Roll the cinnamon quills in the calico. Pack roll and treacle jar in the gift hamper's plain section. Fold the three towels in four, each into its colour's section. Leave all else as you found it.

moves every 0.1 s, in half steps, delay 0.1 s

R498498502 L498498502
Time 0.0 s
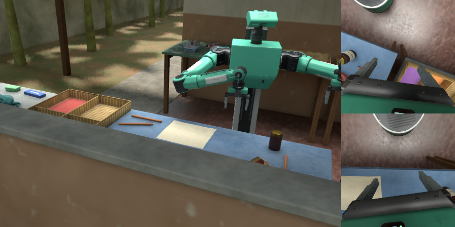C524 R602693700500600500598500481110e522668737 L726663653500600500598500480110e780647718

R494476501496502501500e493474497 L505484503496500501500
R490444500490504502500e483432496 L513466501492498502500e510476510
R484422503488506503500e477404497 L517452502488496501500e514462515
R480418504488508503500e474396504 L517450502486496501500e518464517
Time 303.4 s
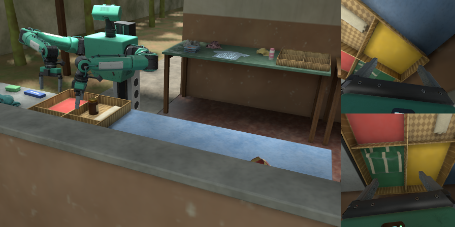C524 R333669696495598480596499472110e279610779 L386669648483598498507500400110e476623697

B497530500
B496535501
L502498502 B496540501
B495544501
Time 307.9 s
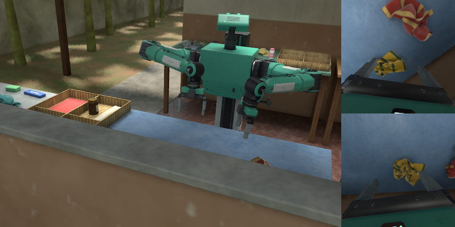C524 R530669626495598480597499474110e474610708 L584669580483598498509500400110e673623630

B499535503
B499546504
B499553506
B499554506
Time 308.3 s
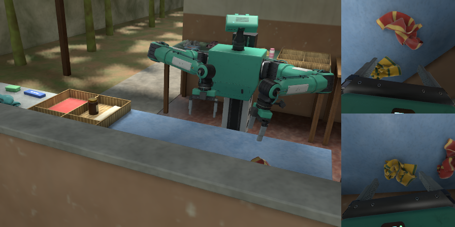C524 R550669617495598480597500475110e492610699 L605670571482598498511500401110e692623624

B499551505
B499541504
B500528503
B500513502
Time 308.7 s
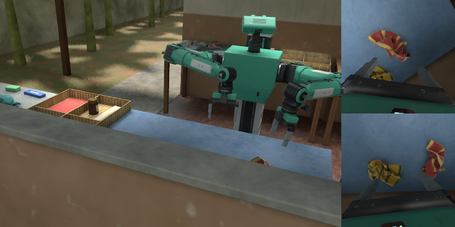C524 R569669609495598480597500477110e509610690 L624670564482598498512500401110e710623617

hold
hold
hold
hold
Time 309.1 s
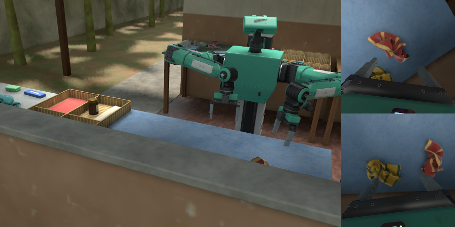C524 R568669609496598480597499477110e510610690 L623669564483598497512500401110e711623617

hold
hold
hold
R495508497500514498496
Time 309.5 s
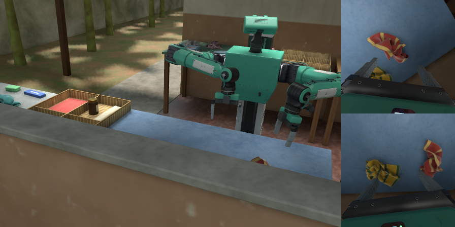C524 R569669609496598480597500477110e510610690 L624670564482598498512500401110e711623617

R496520489502528498500
R495526485501532496495
R493524485501532496500
R491524488501532496496
